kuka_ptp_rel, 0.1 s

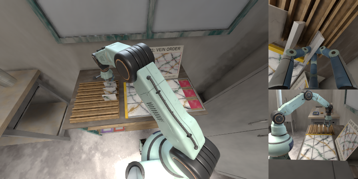R joints -35 51 69 -3 57 36, 515 363 103, 0 0 -100, 100 0 0, 9, tips 0 -15 146, 9 7 144, -8 7 144. Torso joints 322. Base. Head -6 57. Camera 37 203 710, 54 -5 -84, -10 -100 0

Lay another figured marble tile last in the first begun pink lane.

PTP_REL {A1 0.00, A2 -0.19, A3 -0.01, A4 0.01, A5 0.19, A6 -0.01}
GRIP(8.3)
SET_thumb({thumb_x 0.0, thumb_y 3.3, thumb_z -2.6})
SET_index({index_x -1.6, index_y -1.6, index_z -1.4})
SET_middle({middle_x 0.9, middle_y -1.4, middle_z -1.2})
